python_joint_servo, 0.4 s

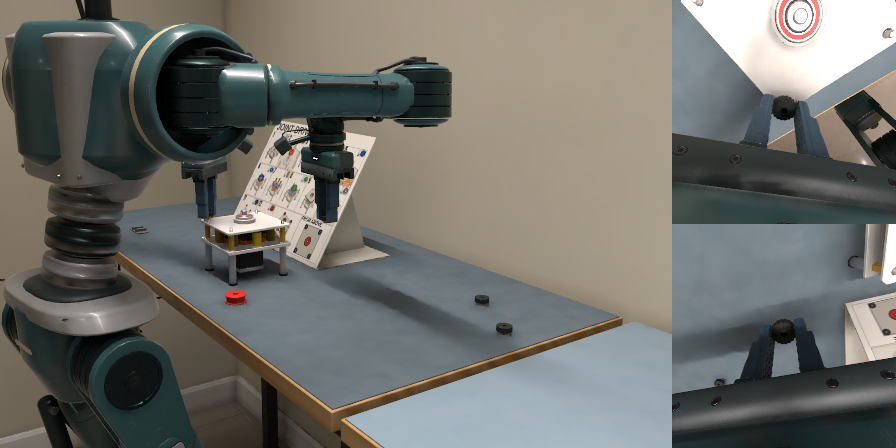R joints 89 31 -95 109 -93 85 -92, 408 -83 148, 0 0 -100, 18 98 0, 23. L joints 75 54 -86 134 78 -90 -160, 314 174 127, 0 -1 -100, -86 -50 0, 24. Torso joints 474. Base. Camera -480 -1050 455, 67 71 -24, 73 -69 0
right.servo_j([1.557, 0.540, -1.664, 1.898, -1.616, 1.478, -1.605])
right.gripper.move(0.023)
left.servo_j([1.306, 0.941, -1.505, 2.340, 1.359, -1.563, -2.791])
left.gripper.move(0.024)
torso.move(0.474)
base.move(0.000, 0.000, 0.000)

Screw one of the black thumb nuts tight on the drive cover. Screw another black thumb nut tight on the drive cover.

right.servo_j([1.557, 0.540, -1.664, 1.896, -1.615, 1.478, -1.607])
right.gripper.move(0.012)
left.servo_j([1.303, 0.937, -1.508, 2.336, 1.353, -1.561, -2.792])
left.gripper.move(0.020)
